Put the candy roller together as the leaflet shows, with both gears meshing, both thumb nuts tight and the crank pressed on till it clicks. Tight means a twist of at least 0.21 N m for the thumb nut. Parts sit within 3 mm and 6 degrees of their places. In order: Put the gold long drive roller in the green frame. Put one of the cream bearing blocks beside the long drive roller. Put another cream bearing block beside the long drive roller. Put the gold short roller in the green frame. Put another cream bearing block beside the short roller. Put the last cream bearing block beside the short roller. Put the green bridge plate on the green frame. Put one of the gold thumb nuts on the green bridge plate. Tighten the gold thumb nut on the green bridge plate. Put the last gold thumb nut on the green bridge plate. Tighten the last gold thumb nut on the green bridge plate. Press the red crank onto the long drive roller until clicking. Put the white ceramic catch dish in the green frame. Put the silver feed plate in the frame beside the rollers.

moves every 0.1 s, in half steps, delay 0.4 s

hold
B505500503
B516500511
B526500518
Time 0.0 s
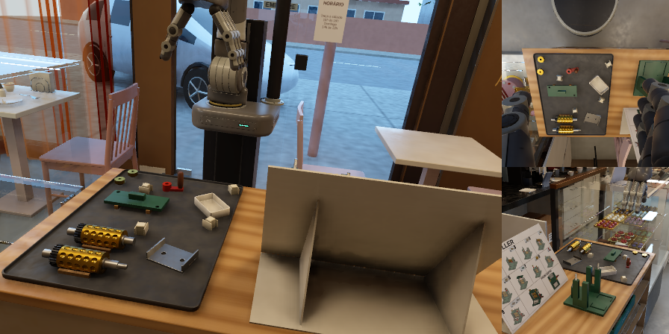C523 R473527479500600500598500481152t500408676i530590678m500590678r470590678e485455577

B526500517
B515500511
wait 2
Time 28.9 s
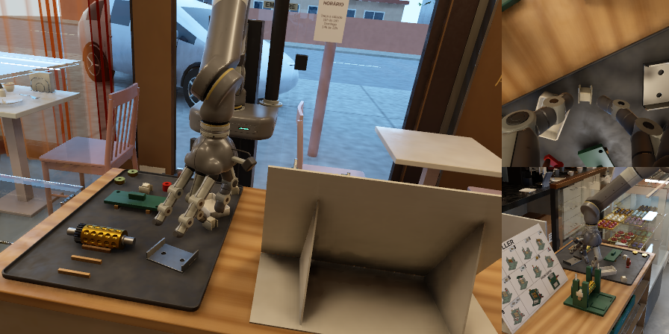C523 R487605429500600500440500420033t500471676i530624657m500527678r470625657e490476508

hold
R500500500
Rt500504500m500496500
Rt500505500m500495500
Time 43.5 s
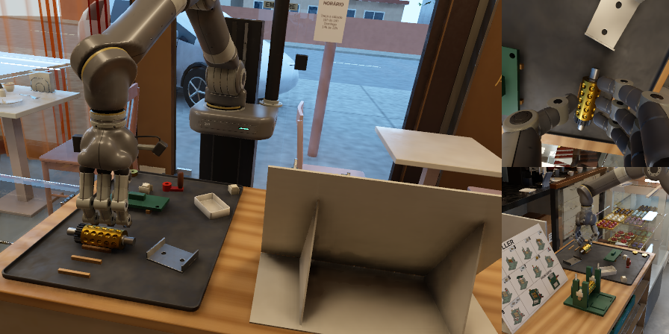C523 R441597408500600500502500400024t500478674i530525677m500525677r470524677e465489496

R496500500
hold
hold
R496510499
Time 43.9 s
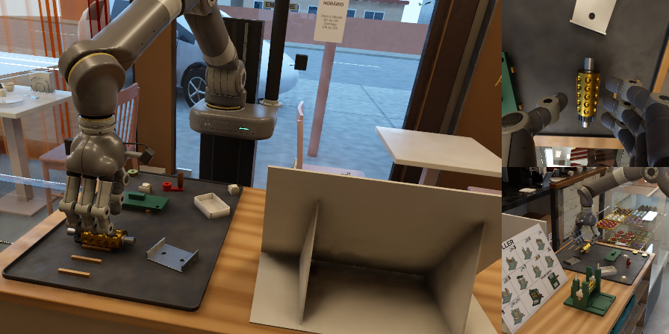C523 R436600407500600500485500401051t500462676i530537678m500536678r470537678e464492494

R495522496
R495534496
R496540499
R498536499
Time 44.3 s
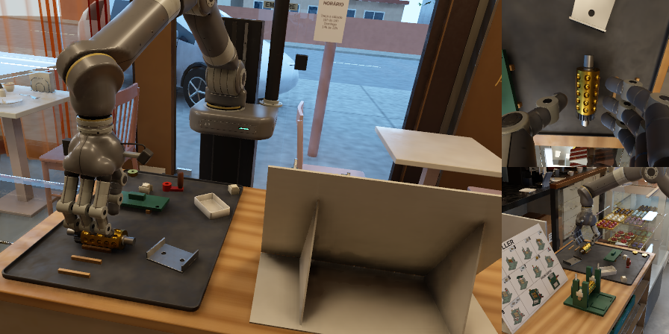C523 R436600407500600500485500401051t500461676i530537678m500536678r470537678e464492494

R500526500
R500512500
hold
R500500500
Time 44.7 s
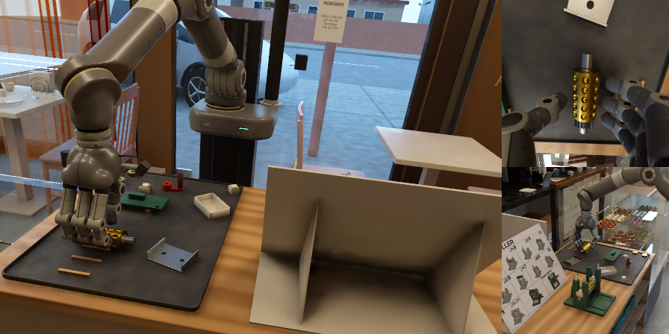C523 R435606406500600500485500401052t500461676i530537678m500536678r470537678e463495491

hold
Rt500504500i500496500m500496500r500496500
Rt500512500i500489500m500488500r500488500
Rt500512500i500489500m500488500
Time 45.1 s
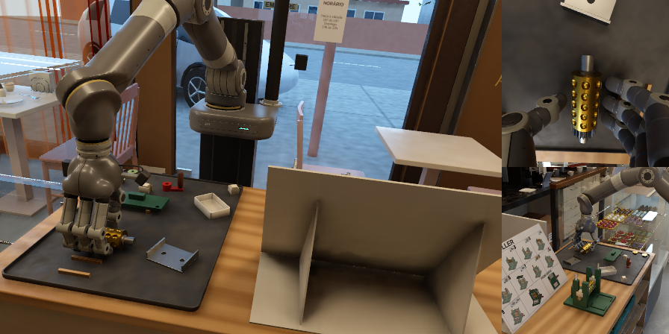C523 R435610406500600500485500401052t500461676i530537678m500536678r470537678e462497490

Rt500512500i500489500m500488500r500488500
Rt500504498i500500499m500498499r500499499
Rt500516494i500495498m500493497r500494497
Rt500527488i500489496m500487495r500488495
R500498500t500529488i500487496m500485495r500485495
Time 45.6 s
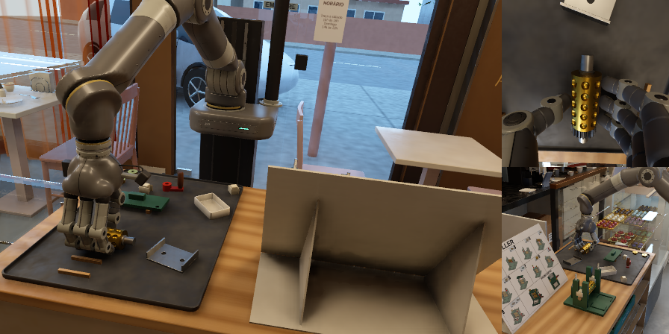C523 R435610406500600500485500401037t500469676i530529678m500528678r470529678e462497490

R500496500t500529488i500484495m500482494r500483495
R500492500
R500488500
R500476500
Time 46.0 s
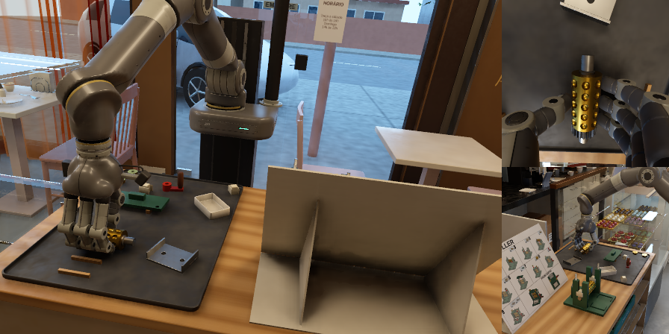C523 R435610406500600500485500401034t500471675i530528678m500528678r470528678e462497490

R506460502499496502500
R526434510499480502500
R553410518500462500500
R586418528500444500500
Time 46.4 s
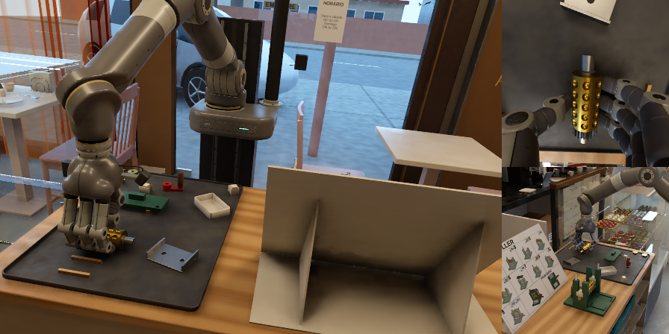C523 R435610406500600500485500401033t500471675i530528678m500528678r470528678e462497490

R606446535502430501500
R612464537502420501500
R606466537502416501500
R599466537503414499500
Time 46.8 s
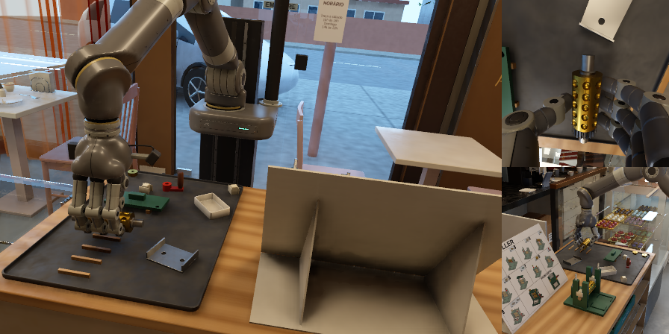C523 R440598408500600500501500400033t500471675i530528678m500528678r470528678e465489496

R596466534503414499500
R593468532502414501500
R591470532500416500500
R589468531501416498500
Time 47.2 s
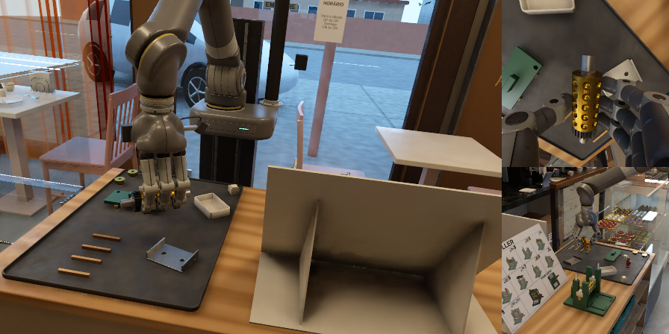C523 R464589416499600499556500417033t500471675i530528678m500528678r470528678e472478506

R587468530503416499500
R589468531503416499500
R589468531502414501500
R593468532500414500500
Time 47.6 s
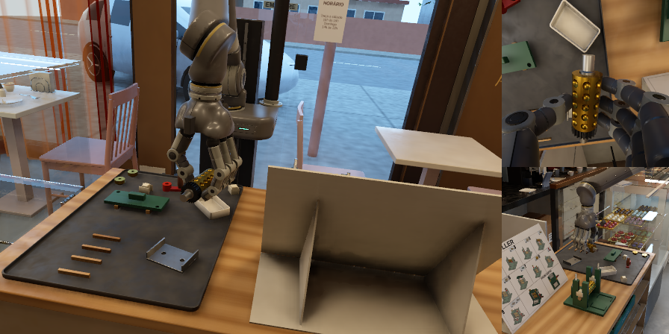C523 R485584423499600499595501470033t500471675i530528678m500528678r470528678e475472513

R596468534501416498500
R600466535501416498500
R606464537502418501500
R611462539500422500500
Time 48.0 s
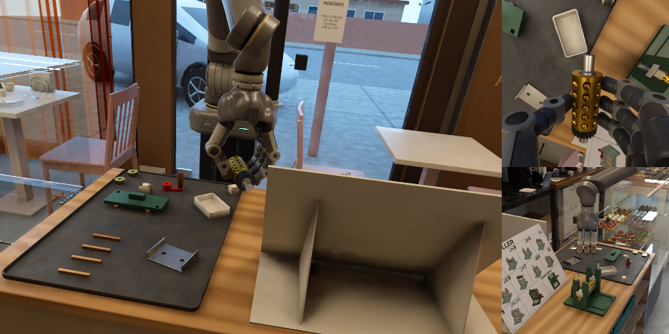C523 R504578430499600500593501536033t500471675i530528678m500528678r470528678e478469517

R613468540501432498500
R592504534501452498500
R566540524500472500500
R534550513
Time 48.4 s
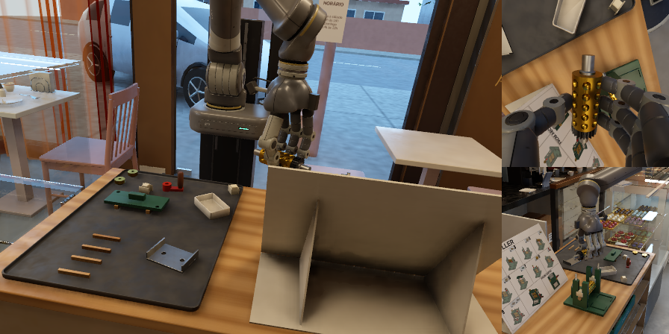C523 R526572438499600500552500585033t500471675i530528678m500528678r470528678e482468519

R509536503501498498500
R497516501
hold
hold
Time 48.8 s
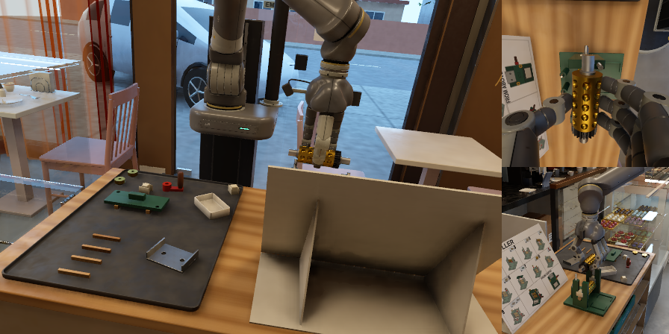C523 R547574445499600500516500599033t500471675i530528678m500528678r470528678e488470516

hold
R498494499
hold
R497490497
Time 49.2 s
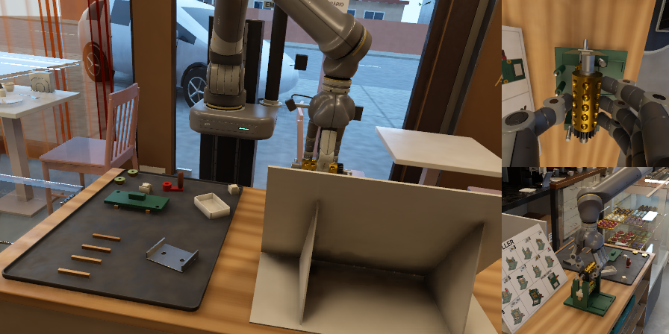C523 R548580445499600500514500599033t500471675i530528678m500528678r470528678e488472513

R495488496499498497500
R495496496
R496506499
R500514500
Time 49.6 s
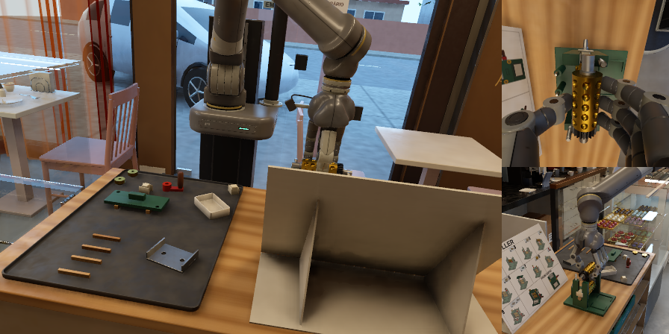C523 R548580445499600500515500599033t500471675i530528678m500528678r470528678e488472513

R500522500
R499530502
R500536500
R499534497
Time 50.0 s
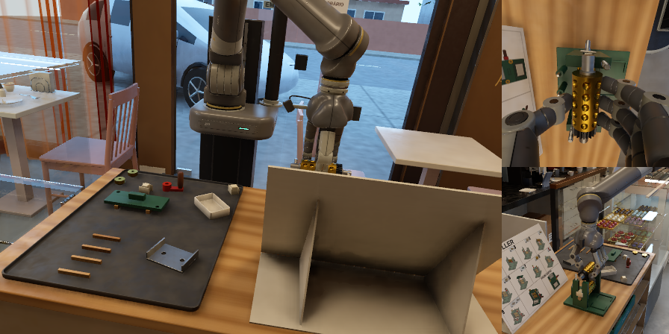C523 R548580444500600500514500599033t500471675i530528678m500528678r470528678e488472513

R498526499498500499500t500527489
R497510501489500500500
R499496502482500502500
R499496502487500501500
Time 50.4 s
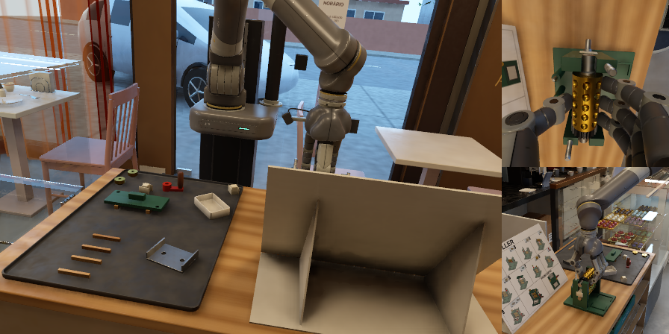C523 R548588444500600500514500599033t500471675i530528678m500528678r470528678e488474510

hold
hold
R500494500
hold
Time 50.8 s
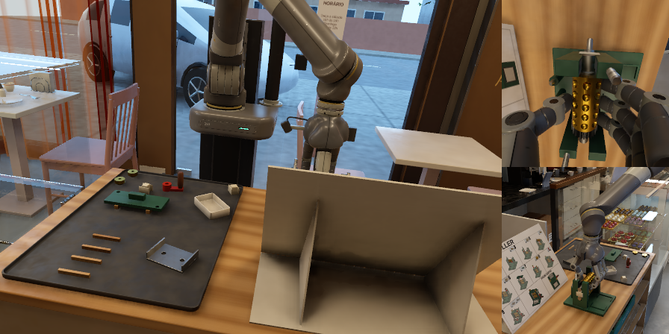C523 R548592444499600493514507599033t500471675i530528678m500528678r470528678e489474511

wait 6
Rt500526490
R498500499t500513496i500492498m500491498r500492498
R498502499t500499500i500500501m500501500r500501500
Rt500498500i500502500m500502500r500502500
R498498499t500497500i500503500m500503500r500503500
R497488501t500496500i500503499m500503500r500503500
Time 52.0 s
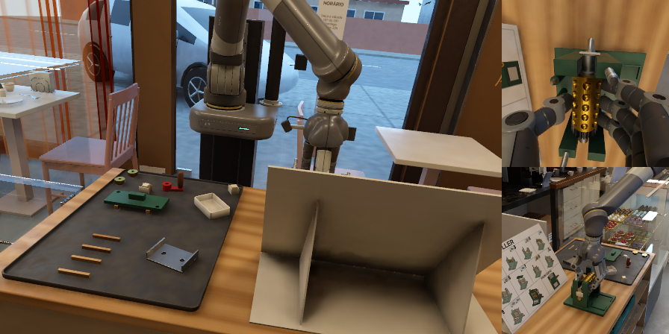C523 R548592444499600491514509599033t500471675i530528678m500528678r470528678e490473512

R499472502i500503500
R500448500i500502500r500502500
R500434500t500498500i500501500m500502500
R498442499
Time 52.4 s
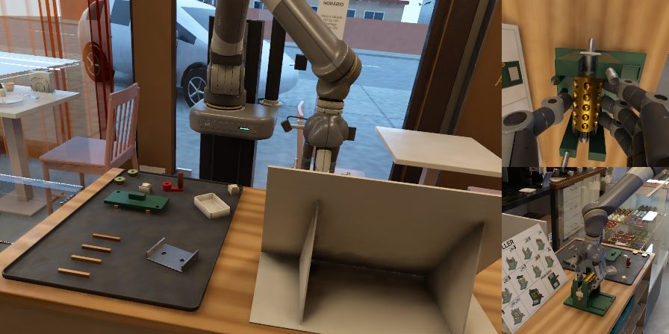C523 R548592444499600491514509599040t500469675i530532678m500531678r470531678e489473512

R499462502t500498501
R500482500
hold
hold
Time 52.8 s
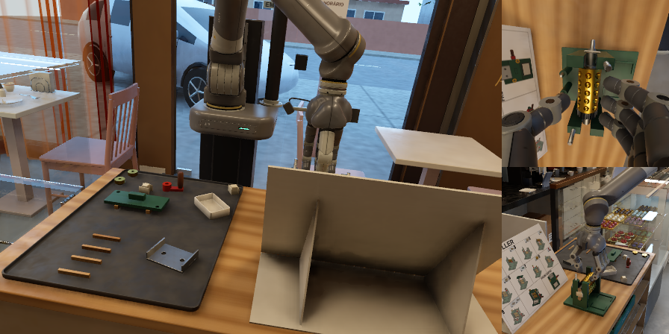C523 R548582444499600491514509599044t500466675i530534678m500533679r470533678e488470517

hold
Rt500497501i500505502m500503501r500505501
Rt500484505i500523504m500516504r500520503
Rt500463505i500556499m500536504r500552500
Rt500450499i500571487m500546499r500579482
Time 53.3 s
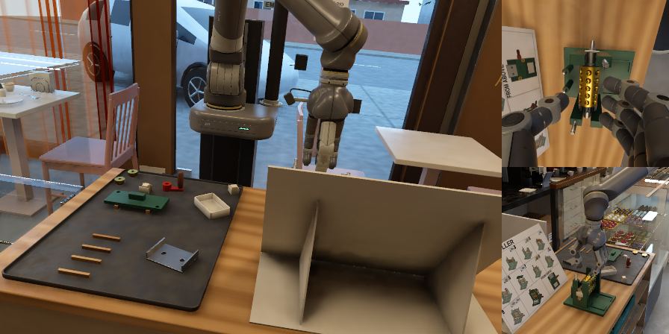C523 R548577444499600491514509599047t500464676i530534678m500534679r470534678e488469519

Rt500461496i500557482m500540495r500566477
Ri500531484
Rt500487496i500516489r500516488
Rt500492497i500512490
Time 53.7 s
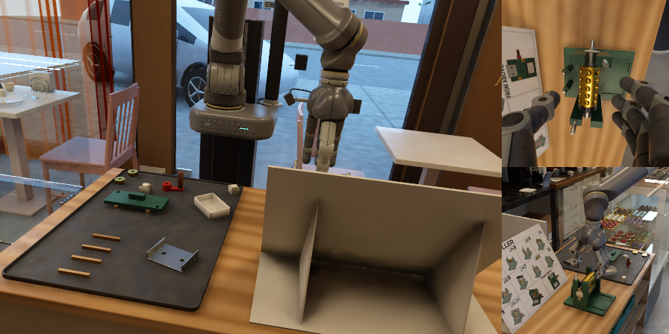C523 R548577444499600491514509599094t500442682i530572682m500559683r470569682e488469518

Rt500495499i500509493
R499492502t500507499m500491500
R497478503500504500500t500512500m500488500
R478480513502514501500m500489500
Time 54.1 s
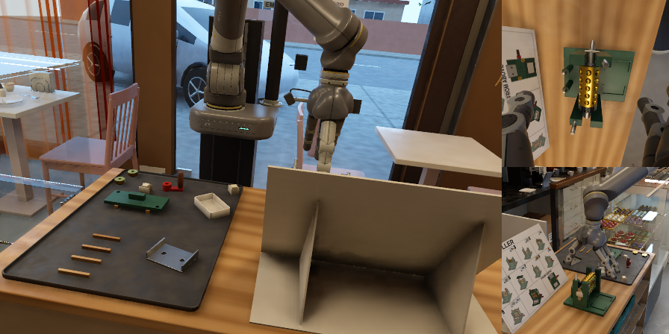C523 R548577444499600491514509599152t500410677i530617663m500590678r470623658e488469518

R448498530502528501500t500509499m500489500
R426522543503544499500t500508500m500489500
R415540550505554498500t500507500m500489500
R411550550507562498500t500507500m500489500
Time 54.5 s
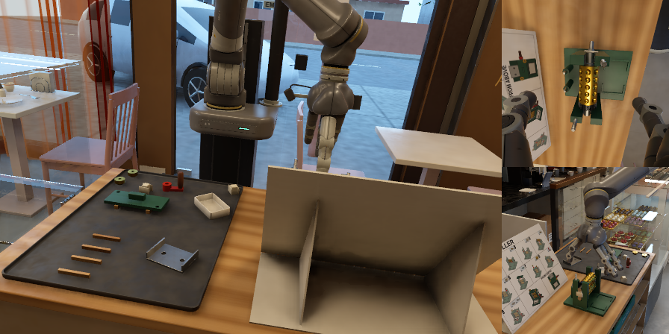C523 R547574445499600491517509598140t500417677i530625657m500580678r470625657e488468520

R411554550505568498500t500507500m500489500
R412554553505568498500t500507500m500489500
R414552553505564498500t500508500m500489500
R415552550503554497500t500508500m500489500
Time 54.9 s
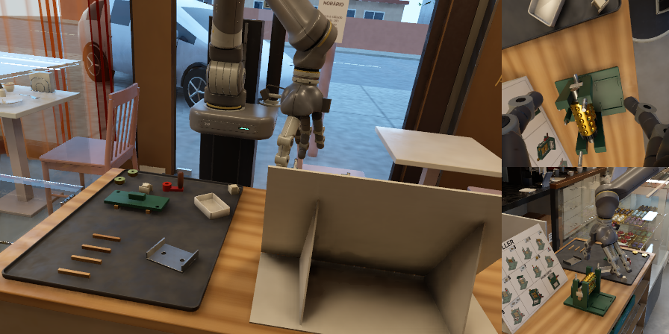C523 R530580455498600495551506586118t500426677i530624657m500567678r470625657e485463529

R421550547501544496500t500509500m500488500
R434540539501528498500t500509500m500488500
R456526526502512501500t500509499m500488499
R478514513502502501500t500509499m500488499
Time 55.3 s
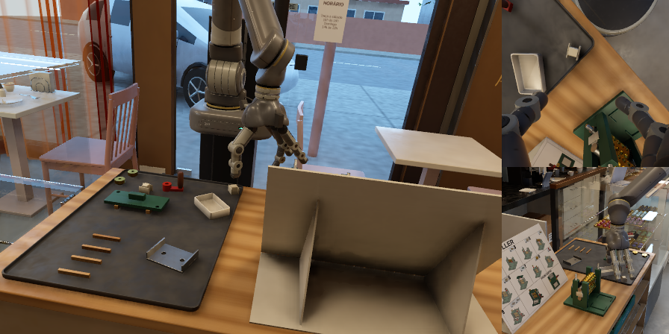C523 R511592466498600499586502550097t500433677i530624657m500554678r470625657e482460536

Rt500509500m500488500
R499500502t500511500m500490500
Rt500512500m500496500
Rt500512500m500497500
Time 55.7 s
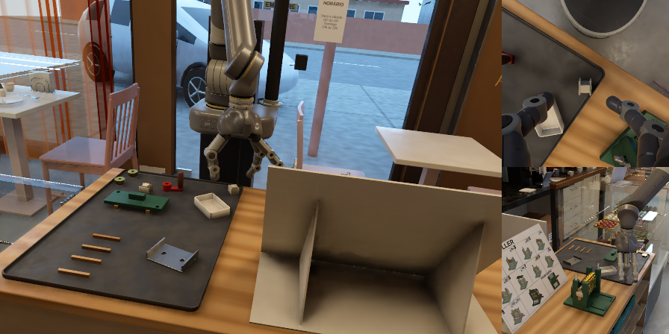C523 R498600473500600500594500534073t500443676i530624657m500540678r470625657e480459539

Rt500512500
Rt500512500
Rt500504499m500494499r500499501
Rt500503499m500500501r500499500
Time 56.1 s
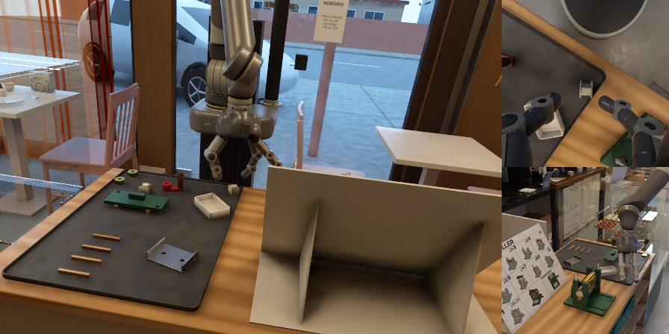C523 R498600474500600500594500534051t500455676i530624657m500530678r470625657e480459539

Rt500506498i500499501m500493498r500499501
Rt500515496i500494505m500481493r500496503
Rt500501500i500500499m500500499r500501499
Rt500499502i500502498m500508503
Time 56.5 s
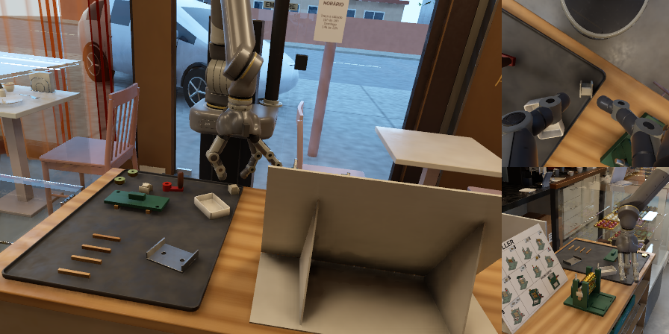C523 R498600474500600500594500534038t500465676i530624657m500526678r470625657e480459539

Ri500504497m500513504
hold
R499510502
R499528502500498500500
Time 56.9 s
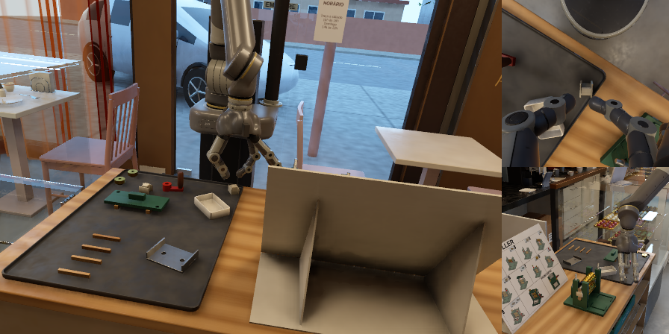C523 R498600474500600500594500534022t500472674i530622659m500518675r470623658e480459539

R500542500498496499500
R500544500
R501532503
R501514503500500500500
